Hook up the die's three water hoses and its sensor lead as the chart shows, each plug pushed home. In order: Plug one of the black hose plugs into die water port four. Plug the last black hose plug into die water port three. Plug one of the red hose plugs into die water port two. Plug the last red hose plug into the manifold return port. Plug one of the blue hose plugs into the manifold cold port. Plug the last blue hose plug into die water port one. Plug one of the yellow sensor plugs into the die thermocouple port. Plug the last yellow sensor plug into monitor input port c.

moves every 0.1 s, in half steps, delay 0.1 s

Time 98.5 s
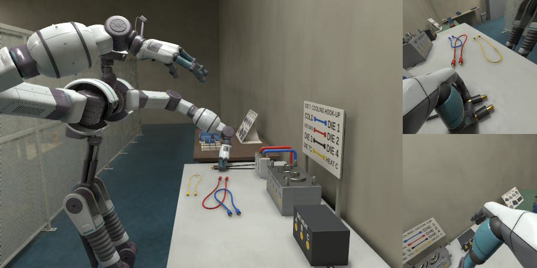C511 R493502506556566550567499425119t521486652i530630654m506630655e345508455 L529658737479597511494488599000t524455632i527431634m509447589e450544771

Li505522486m500500496
Lt504476486i505523485m500500496
L500492500m500500496
L500470500
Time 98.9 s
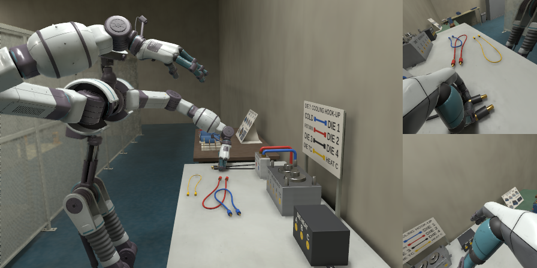C511 R493502506556566550567499425119t521486652i530630654m506630655e345508455 L529658737479597511494488599000t524455633i527431635m509446585e450544771

L502446491502496501500m500500496
L504428470504484501500
L508426446507470502500e481456515
L513444424509458502500m500498499e488458509
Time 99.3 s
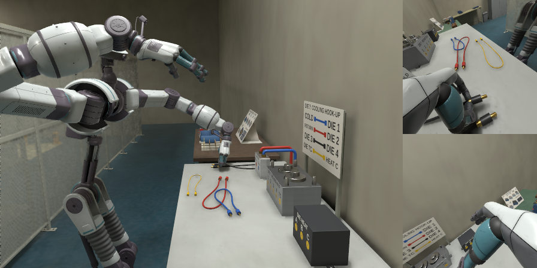C511 R493502506556566550567499425119t521486652i530630654m506630655e345508455 L530651736478597511492487599000t524455633i528432635m509446581e447540773

L516466413509450504500e500464500
L517480409509448504500e505468497
L516484407509446504500e512474493
L513488408508448506500e516486490
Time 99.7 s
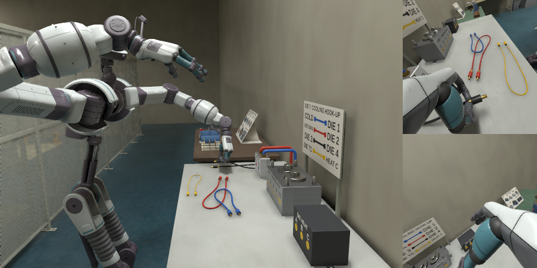C511 R492502506556566550567499425119t521486652i530630654m506630655e345508455 L533640719472596510459479589000t524455633i528432635m509444579e447532773

L514484407508448506500e523482484
L514486407508448506500e528488480
L514490407508448506500e533488477
L516488407506446507500
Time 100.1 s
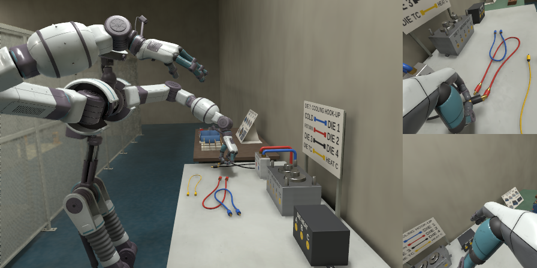C511 R492502506556566550567499425119t521486652i530630654m506630655e345508455 L535638700465593505431471567000t524455633i528432635m509444579e452529770

L514488407506446509500e545486465
L514486407505448509500e544492463
L514488407505448509500
L514488407504446507500
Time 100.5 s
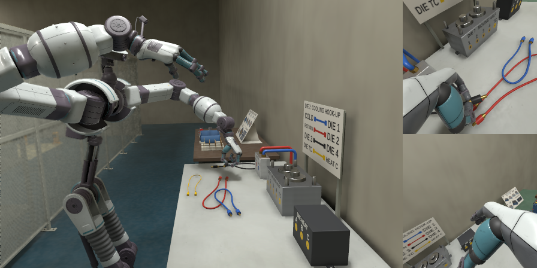C511 R493502506556566550566499425119t521486652i530630654m506630655e345508455 L538635680459591494414463536000t524455633i528432635m509444579e461527763

L512494406502446506500
L512496406501446502500e551484445
L514498405500446500500e552484440
L514500405501446496500e553490436
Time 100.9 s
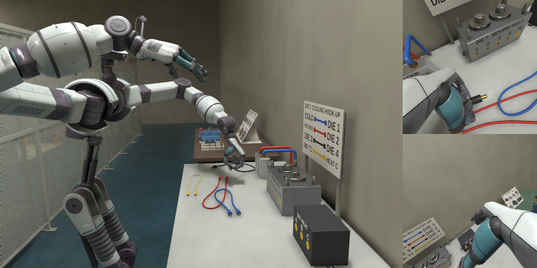C511 R493502506556566549566499425119t521486652i530630654m506630655e345508455 L541633661460589480409459501000t524455633i528432635m509444579e472524753

L514504405502446493500e552498432
L512506406502446493500e554502423
L513504403502446493500e556504415
L511508404504448493500e558512406
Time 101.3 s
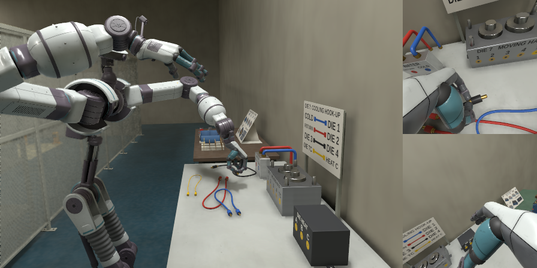C511 R493502506556566549566499425119t521486652i530630654m506630655e345508455 L545634641473591468414462467000t524455633i528432635m509444579e483522739

L511508404506448492500e557514398
L513506403507446494500e555514388
L515508403507446494500e550518379
L513508403507446494500e544520372
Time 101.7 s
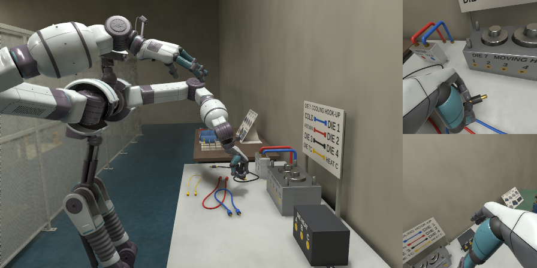C511 R493502506556566549566499425119t521486652i530630654m506630655e345508455 L548635621490593463431467436000t524455633i528432635m509444579e494525719

L513508403507446496500e537522368
L513508403507446496500e531538369
L516512407508448498500e521564378
L519518416508446498500e514570380
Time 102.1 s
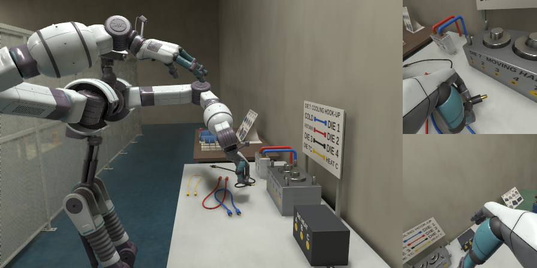C511 R493502506556566549566499425119t521486652i530630654m506630655e345508455 L552636601507594467459472413000t524455633i528432635m509444579e502530693

L523520430506448498500e504556385
L524528450504450499500e500546401
L525534469501458498500e495552427
L523532484499468498500e490576463
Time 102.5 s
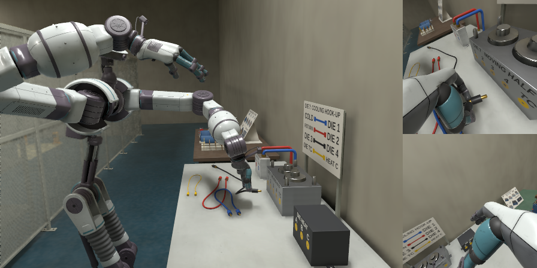C511 R493502506556566549566499425119t521486652i530630654m506630655e345508455 L557641587518595475493476403000t524455633i528432635m509444579e504542671

L518522497499478498500e487586491
L512518507500486500500e490568501
L506512507e494538502
L505502503499498498500e496512501
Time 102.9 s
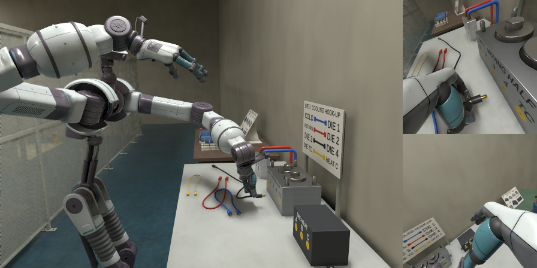C511 R493502506556566550567499425119t521486652i530630654m506630655e345508455 L560646586522595479510476403000t524455633i528432635m509444579e501557666

Le498504501
L498502499
hold
hold
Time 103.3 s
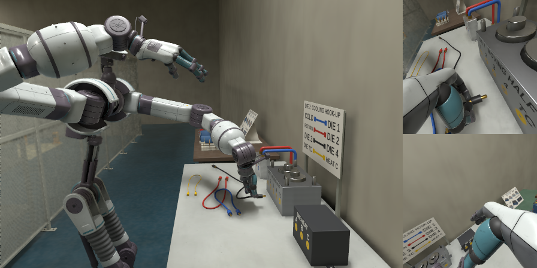C511 R492502506556566550567499425119t521486652i530630654m506630655e345508455 L561647586522595479511476404000t524455633i528432635m509444579e501559666

L521500501
L538502502
L548502500
L543502499501500498500
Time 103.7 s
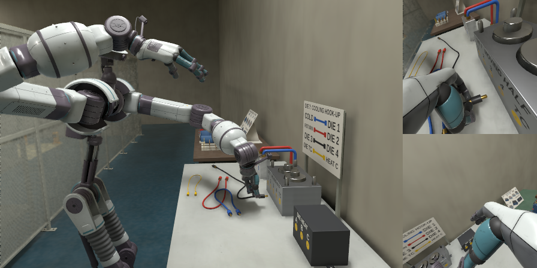C511 R492502506556566550567499425119t521486652i530630654m506630655e345508455 L564647586522595479511476404000t524455633i528432635m509444579e501559664

L527500499
hold
hold
hold
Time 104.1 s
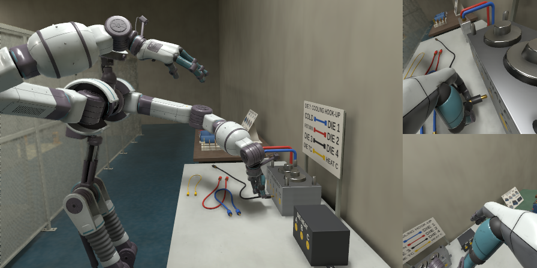C511 R493502506556566550567499425119t521486652i530630654m506630655e345508455 L570647586523595479511476403000t524455633i528432635m509444579e500559661

L507500502
L515500500
L516500500
L512500499
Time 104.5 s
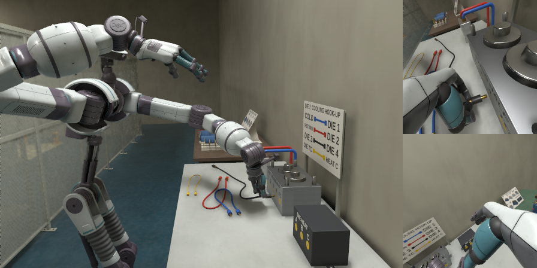C511 R492502506556566550567499425119t521486652i530630654m506630655e345508455 L572647587523595479511476403000t524455633i528432635m509444579e500559660

L510500499e497514497
L508498500e496518499
L504500501
hold
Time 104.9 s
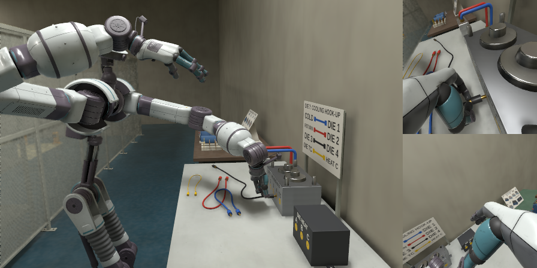C511 R493502506556566550567499425119t521486652i530630654m506630655e345508455 L574647586523595479511476403000t524455633i528432635m509444579e500562659

hold
hold
hold
L504500499
L508500500e497514495
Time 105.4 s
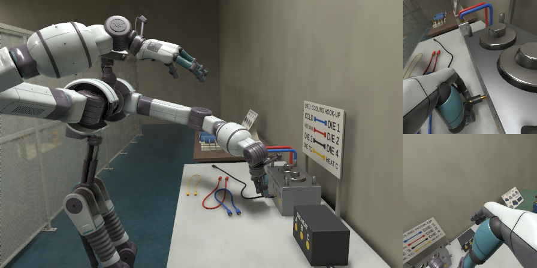C511 R493502506556566550567499425119t521486652i530630654m506630655e345508455 L574647586523595479511476403000t524455633i528432635m509444579e500562659

L512500499e494518493
L515500502e496516493
L517498502500500500500e498506492
L515502502
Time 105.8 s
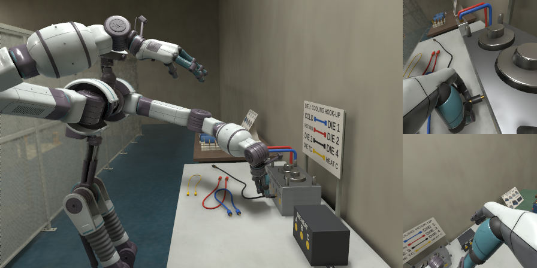C511 R492502506556566550567499425119t521486652i530630654m506630655e345508455 L576647586523595479511476403000t524455633i527431635m509444579e499564658

L518500504
L520500505
L524500504
L524500504
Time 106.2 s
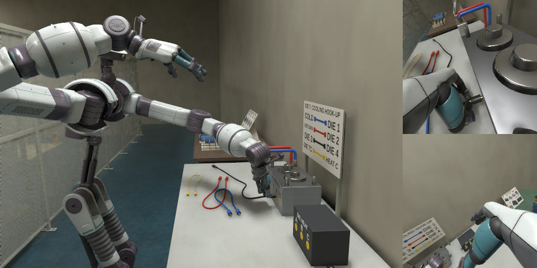C511 R492502506557566550567499425119t521486652i530630654m506630655e345508455 L576647586523595479511476403000t524454633i527431635m509444579e499565657

L519500503
hold
hold
hold
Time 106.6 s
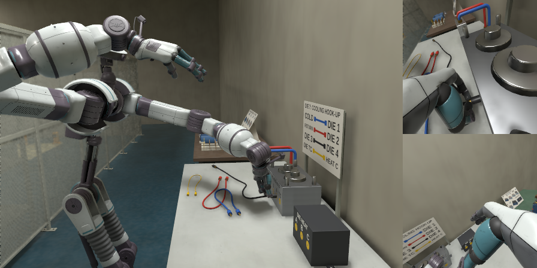C511 R492502506557566550567499425119t521486652i530630654m506630655e345508455 L577647586523595479511476403000t524454633i527431635m509444579e499565656

L511500501
L504500501
L500502500
L498500499
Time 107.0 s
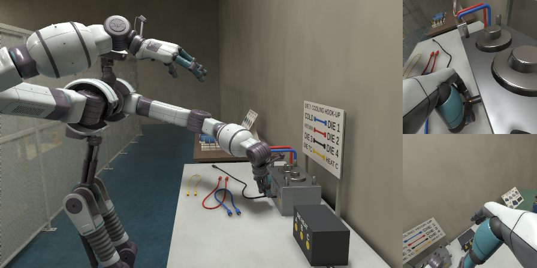C511 R492502506556566550567499425119t521486652i530630654m506630655e345508455 L577647586523595479511476403000t524454633i527431635m509444579e499565657

L498500499
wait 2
Lt504478487i505521486m500500501
L499500498t502489493i502510493m500501506
Lt501503500i500495499m500502510
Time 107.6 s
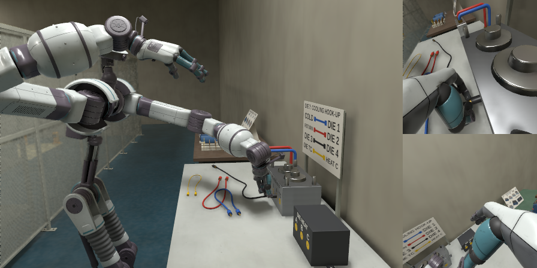C511 R493502506556566550567499425119t521486652i530630654m506630655e345508455 L577647586523595479511476403000t524454633i527431635m509444579e499565657

Lt500508501i499490500m500500508
Lt500509501i498490501m500500504
Li499492501m500500505
L501500502t500502500i499498500
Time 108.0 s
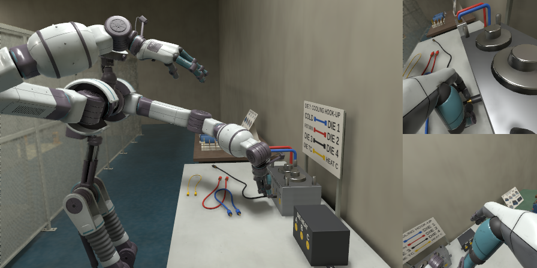C511 R493502506556566550567499425119t521486652i530630654m506630655e345508455 L577647586523595479511476403006t524461633i526423635m509445588e499565657

hold
Ri499500500m500492500 Li500501500
Ri496500500m500468494 Li500501500
Ri493500499m501438471
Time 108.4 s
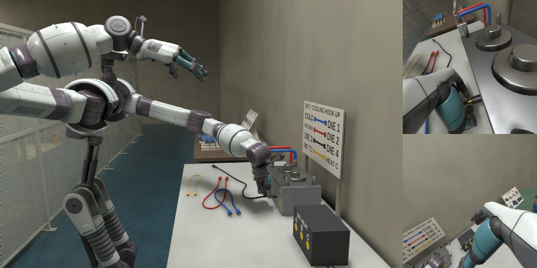C511 R493502506556566550567499425119t521486652i530630654m506629654e345508455 L577647586523595479511476403009t524463633i526420635m509446593e499565657

Ri493500499m502436445
hold
hold
Rm501497491
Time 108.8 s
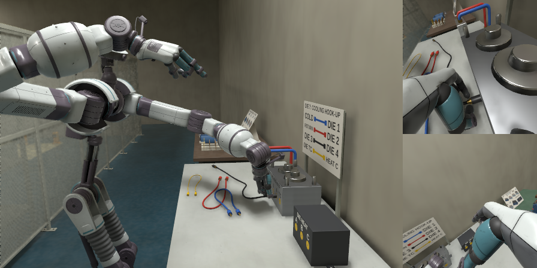C511 R493502506556566550567499425087t521486652i522629653m508557606e345508455 L577647586523595479511476403009t524463633i526421635m509446593e499565657

Rm501499493
hold
hold
hold
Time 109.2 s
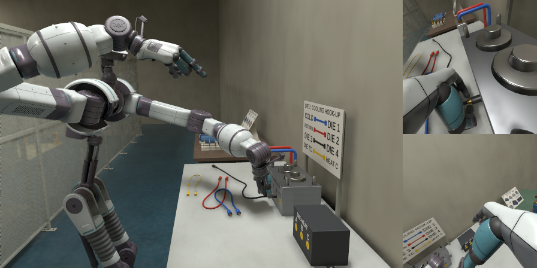C511 R493502506556566550567499425085t521486652i522629653m509554594e345508455 L577647586523595479511476403009t524463633i526421635m509446593e499565657

hold
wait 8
Rt500503501i500490502 L484476500
Rt500507501i500486502 L466452503
Rt500510501i500485501 L448428524504502501500e513464565
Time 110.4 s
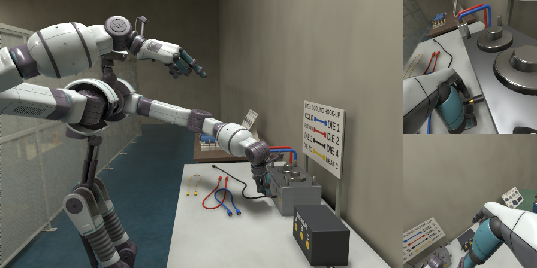C511 R493502506556566550567499425081t521487652i522624654m509554593e345508455 L575644586523595479511476403009t524463633i526421635m509446593e499565658

Rt500511500i500488500 L441422551511504501500e513458579
Rt500510500i500489500 L445426581516504500500e512456590
Rt500510500i500489496 L454442599521506501500e506462592
Rt500511500i501489490 L462452612523508502500e502462591
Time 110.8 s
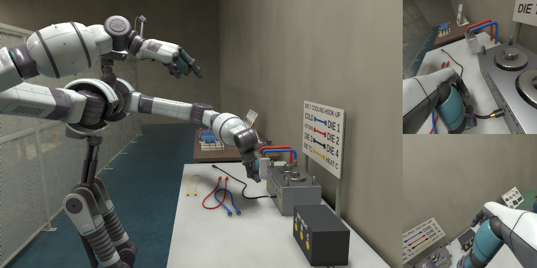C511 R492502506556566550567499425062t522500653i522609654m509554593e345508455 L565631595524596485508482402009t524463633i526421635m509446593e501557674

Rt500510499i502490485 L464452613525508502500e499452587
Rt500510494i502491485 L464452613525508500500e500414579
Rt502511486i502491491 L462454614525508500500e500380568
Rt502511482i501491496 L465450615525508500500e491388567
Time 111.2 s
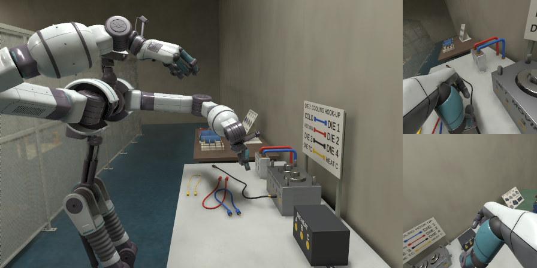C511 R493502506556566550567499425038t522515650i524592637m509554593e345508455 L557620621525597501502500400009t524463633i526421635m509446593e502546692

Rt501509486i501492499 L463452616525506500500e484424571
Rt501508493 L463454616525506500500e477446577
Rt500509498 L463456618526508497500e473452578
Rt500501501i500498499m500500499 L465454617524508498500e469446577
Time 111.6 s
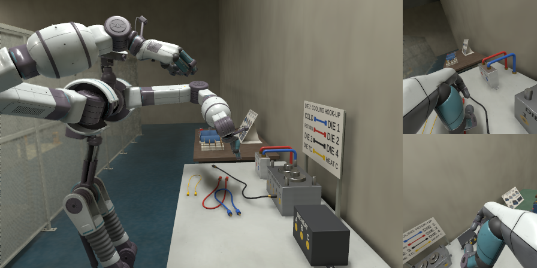C511 R493502506556566550567499425022t524526634i525583635m509554593e345508455 L549610645528595515496517401009t524463633i526421635m509446593e498529707

Rt501506499i502490496m500500497 L463456616522508498500e464438576
Rt500496499i500499500m499500500 L463456616520508497500e457440580
Rt500500499i500502501m500500501 L463456618515508496500e447446589
Rt500502500 L462462620511508495500e436456600
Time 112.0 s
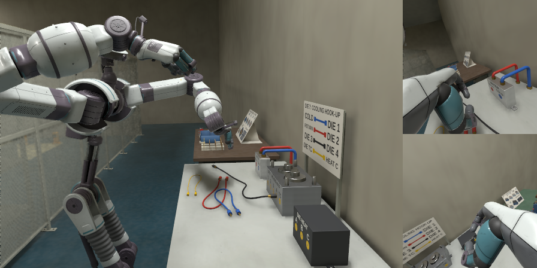C511 R493502506556566550567499425015t524531633i527577633m509554591e345508455 L543602666531592525491529405009t524463633i526421635m509446593e491517724

Rt500505499i500497499m500500499 L462466622507510496500e425464605
Rt501513496i502488495m500500496 L462464622505510497500e412468611
Rt500501500i500501500m500500501 L460466622503510497500e401474609
Rt500499501m500500502 L460466621503508497500e391482610
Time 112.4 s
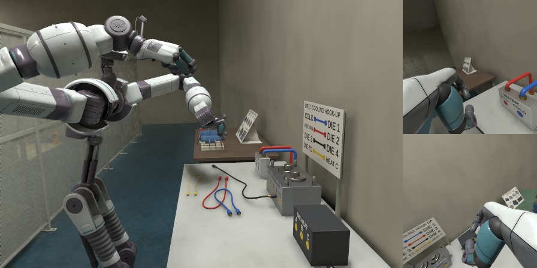C511 R493502506556566550567499425007t525537631i527575632m508554590e345508455 L534594694537589528485535408009t524463633i526421635m509446593e475509745

L462466620503508495500e380494609
Ri499503501 L462466620503510495500e365502607
L462468620501510496500e353518601
L463466616501510496500e345530593
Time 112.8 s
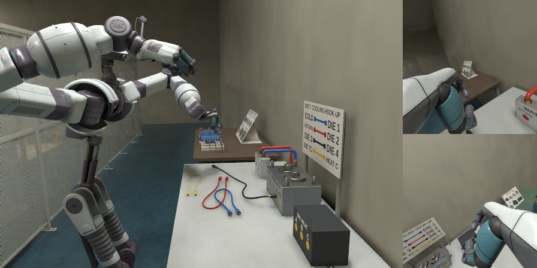C511 R493502506556566550567500425014t525534633i526582635m508554593e345508455 L528588716540588527480537409009t524463633i526421635m509446593e450507768

L462472612503510495500e344550581
L466472604503510495500
L468474598503508495500
L475490577507510494500
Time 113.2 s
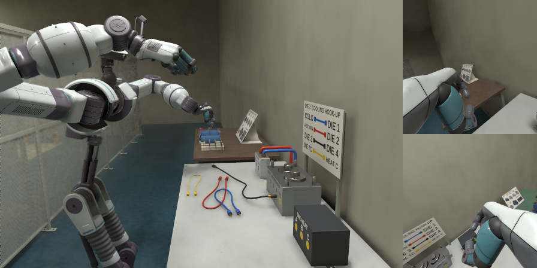C511 R492502506556566550567499425014t524534633i526582635m508554593e345508455 L520580741544586524474538411009t524463633i526421635m509446593e418516785

L483504552510512491500
L493510527510508491500
L499506511505504495500
hold
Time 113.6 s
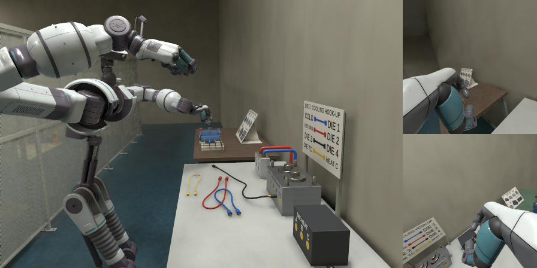C511 R492502506556566550567499425014t524534633i526582635m508554593e345508455 L516580751550583526470544416009t524463633i526421635m509446593e398530791

hold
hold
B500502500
B500506500
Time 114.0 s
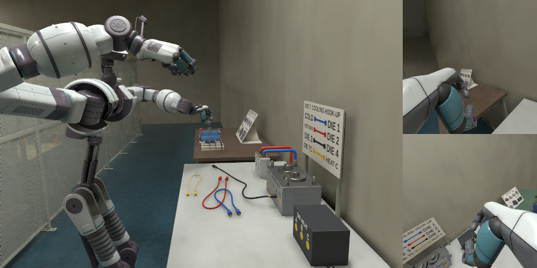C511 R493502506556566550567499425014t524534633i526582635m508554593e345508455 L517580751550583526470545416009t524463633i526421635m509446593e397531791

B500512500
B500518500
B501523500
B501527500
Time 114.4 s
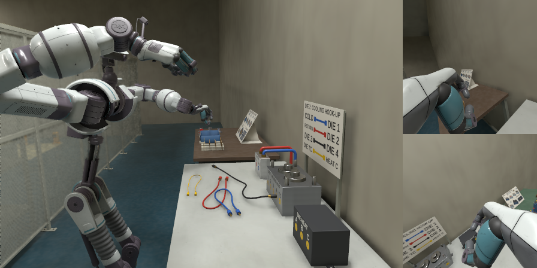C511 R493502510556566550567500425014t524534633i526582635m508554593e345508459 L517580755550583526470545416009t524463633i526421635m509446593e397531795

B500531500
L500502500 B500535500
B501537500
B501538500
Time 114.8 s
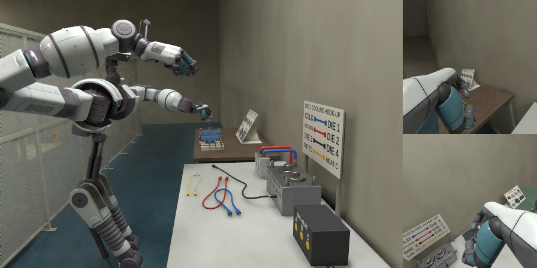C511 R493502524556566550567499425014t524534633i526582635m508554593e345508472 L517580769550583526470545416009t524463633i526421635m509446593e397531807

B500538500
B500538500
B501537500
B501535500
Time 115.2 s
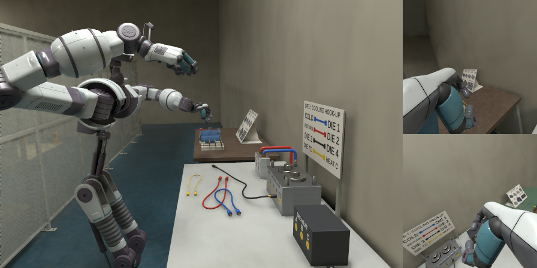C511 R493502538556566550567499425014t524534633i526582635m508554593e345508487 L517581783550583526470544416009t524463633i526421635m509446593e397531823

B500531500
B500527500
B500523500
B501518500
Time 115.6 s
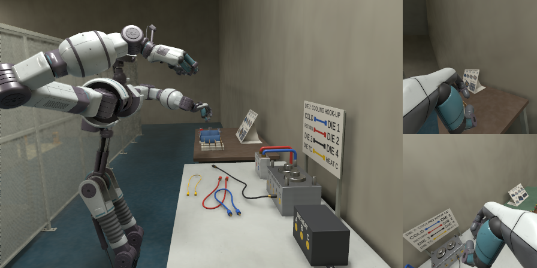C511 R493502552556566549567499425014t524534633i526582635m508554593e345508500 L517581796550583525470544416009t524463633i526421635m509446593e398531836

B500512500
B500506500
hold
hold
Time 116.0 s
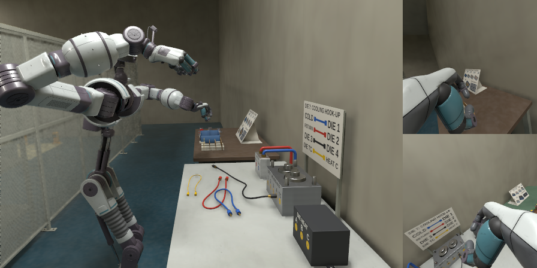C511 R493502557556566549566499425014t524534633i526582635m508554593e346508506 L517581802550583525470544416009t524463633i526421635m509446593e398531842

hold
hold
hold
hold
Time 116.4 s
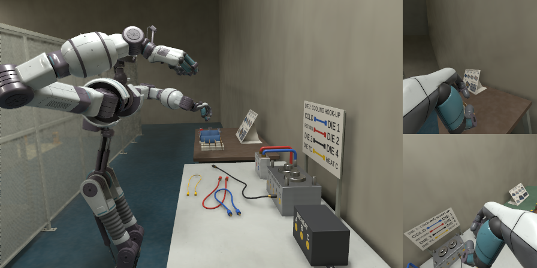C511 R493502556556566550567499425014t524534633i526582635m508554593e346508506 L517580801550583526470545416009t524463633i526421635m509446593e398531841

hold
R502502501502500499500
R505504503506500500500
R508506508511498501500
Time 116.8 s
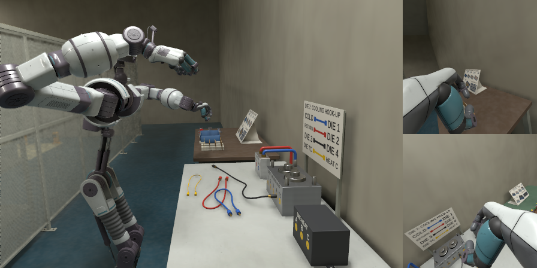C511 R493502557556566550567499425014t524534633i526582635m508554593e346508506 L517581801550583526470545416009t524463633i526421635m509446593e398531841

R512506513513498503500
R515508519517498502500
R520508521521498503500
R523510525526498503500
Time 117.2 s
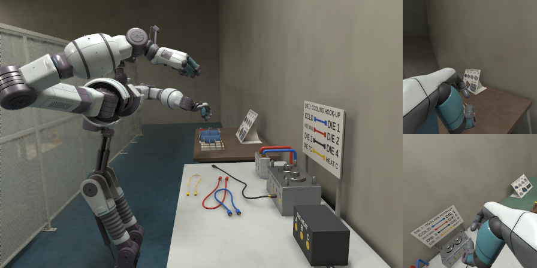C511 R496503560555561558567508427014t524534633i526582635m508554593e349509505 L517581801550583526470545416009t524463633i526421635m509446593e398531841

R524512529530498504500e536520486
R527512532535498505500e540524485
R531512537539496506500e543524484
R534514543541496508500e546522486
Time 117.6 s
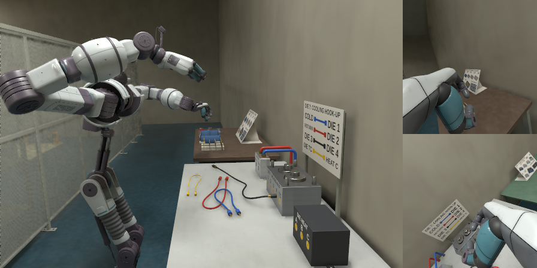C511 R501505567552548571568527432014t524534633i526582635m508554593e356513502 L517581801550583526470545416009t524463633i526421635m509446593e398531841

R535514545544498509500e550524487
R538516548547498512500
R539510552550498516500
R540516556553496519500
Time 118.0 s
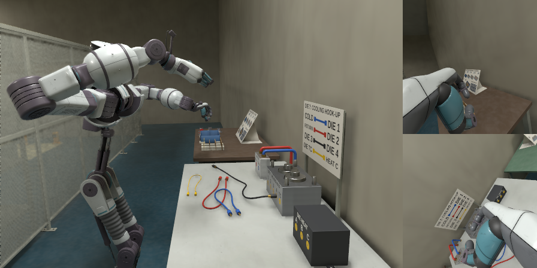C511 R508507577548527584566551446014t525534633i526582635m508554593e366518499 L517580801550583526470545416009t524463633i526421635m509446593e398531841

R540516558553496521500e568530490
R543516559556498524500e572538491
R546514562557498528500
R547516566558498532500
